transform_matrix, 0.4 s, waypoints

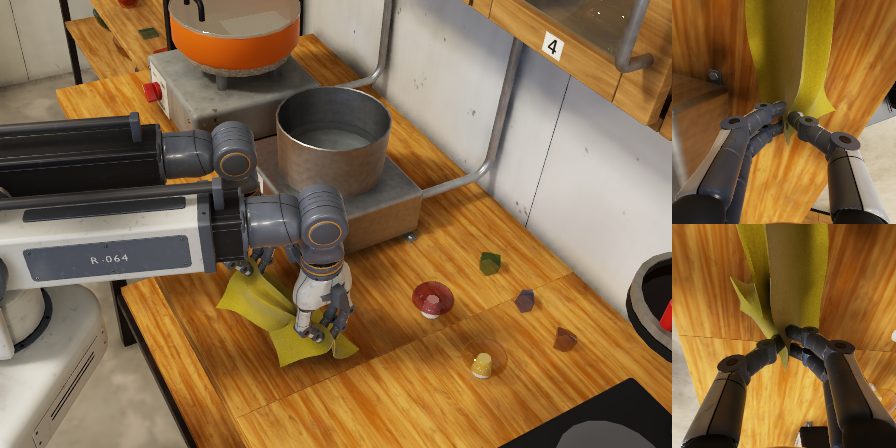R 240 -584 69, 6 -3 -100, 82 -57 6, 0, tips 0 -6 146, 12 9 147, -12 10 147. L 348 -435 68, 8 -8 -99, -82 56 -12, 0, tips 0 13 145, 12 -4 147, -12 -2 146. Camera -507 -753 967, 73 16 -66, 26 -96 6
right matrix: 0.570 0.820 0.055 0.240 0.822 -0.569 -0.034 -0.584 0.004 0.064 -0.998 0.069; gripper: 0.000; thumb: 0.000 -0.006 0.146; index: 0.012 0.009 0.147; middle: -0.012 0.010 0.147
left matrix: -0.570 -0.818 0.084 0.348 -0.822 0.564 -0.084 -0.435 0.021 -0.117 -0.993 0.068; gripper: 0.000; thumb: 0.000 0.013 0.145; index: 0.012 -0.004 0.147; middle: -0.012 -0.002 0.146

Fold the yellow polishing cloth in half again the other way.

right matrix: 0.735 0.669 0.107 0.246 0.678 -0.725 -0.123 -0.633 -0.004 0.163 -0.987 0.102; thumb: 0.000 0.012 0.137; index: 0.012 -0.004 0.141; middle: -0.012 -0.003 0.141
left matrix: -0.741 -0.645 0.187 0.386 -0.670 0.693 -0.266 -0.510 0.041 -0.322 -0.946 0.100; thumb: 0.000 -0.004 0.137; index: 0.012 0.010 0.140; middle: -0.012 0.009 0.140
